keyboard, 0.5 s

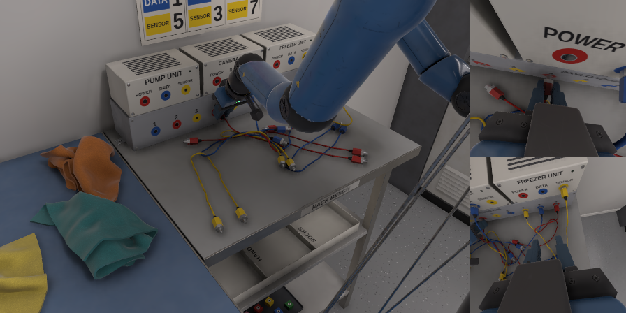R 276 413 1059, -30 85 43, 82 0 58, 32. L -29 575 1002, -33 82 47, 82 0 57, 18. Base. Camera 629, 1 59 81, 100 -2 0

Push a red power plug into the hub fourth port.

L> a8 r2 w13 i1 j1 x18
